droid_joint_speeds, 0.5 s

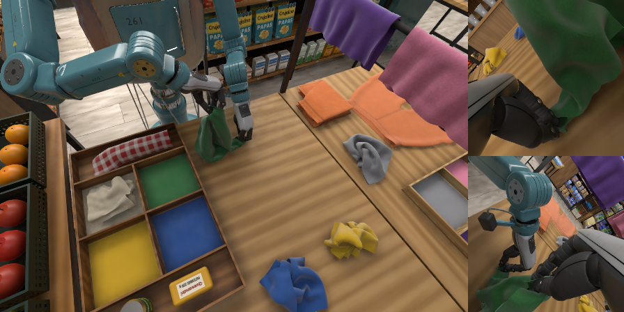R joints 72 15 -64 94 71 -66 -23, 489 68 944, 16 10 -98, 4 99 10, 0, tips 15 43 124, 23 50 125, 3 47 124. L joints 16 14 -22 111 1 -78 25, 484 175 766, 0 0 -100, -100 1 0, 0, tips 14 -39 125, 22 -50 126, 5 -49 125. Torso joints 275. Base. Camera 889 -71 1379, -47 26 -85, 42 91 4

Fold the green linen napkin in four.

[0.00, 0.00, 0.00, 0.00, 0.00, 0.00, 0.00, 1.00, 0.000, 0.000, 0.000, 0.000, 0.000, 0.000, 0.000, 0.000, 0.000, 0.00, 0.05, 0.05, 0.14, 0.07, -0.13, -0.03, 1.00, 0.000, 0.000, 0.000, 0.000, 0.000, 0.000, 0.000, 0.000, 0.000, 0.000, 0.000, 0.000, 0.000]
